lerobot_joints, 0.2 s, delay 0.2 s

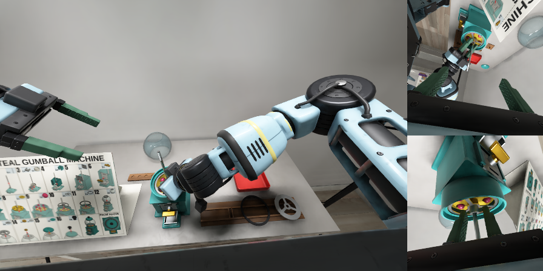R joints 111 12 -112 123 -138 53 -98, 364 93 159, 42 52 -74, -78 62 0, 30. L joints 126 76 -91 121 130 -71 -34, 359 238 372, 11 -66 -74, 99 17 0, 100. Torso joints 503. Base. Camera 117 -7 574, 74 -6 -67, -8 -100 0
{"right_j1.pos": 110.9, "right_j2.pos": 11.9, "right_j3.pos": -112.0, "right_j4.pos": 123.2, "right_j5.pos": -138.5, "right_j6.pos": 53.0, "right_j7.pos": -98.1, "right_grip.pos": 27, "left_j1.pos": 126.0, "left_j2.pos": 76.5, "left_j3.pos": -91.0, "left_j4.pos": 120.7, "left_j5.pos": 130.4, "left_j6.pos": -71.2, "left_j7.pos": -34.1, "left_grip.pos": 91, "t1.pos": 502.6, "forward.pos": 0.0, "left.pos": 0.0, "turn_left.pos": 0.0}

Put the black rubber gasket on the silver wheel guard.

{"right_j1.pos": 113.2, "right_j2.pos": 14.2, "right_j3.pos": -110.9, "right_j4.pos": 127.1, "right_j5.pos": -136.7, "right_j6.pos": 54.2, "right_j7.pos": -97.8, "right_grip.pos": 27, "left_j1.pos": 126.0, "left_j2.pos": 76.4, "left_j3.pos": -91.0, "left_j4.pos": 120.7, "left_j5.pos": 130.4, "left_j6.pos": -71.2, "left_j7.pos": -34.1, "left_grip.pos": 91, "t1.pos": 502.6, "forward.pos": 0.0, "left.pos": 0.1, "turn_left.pos": 0.0}
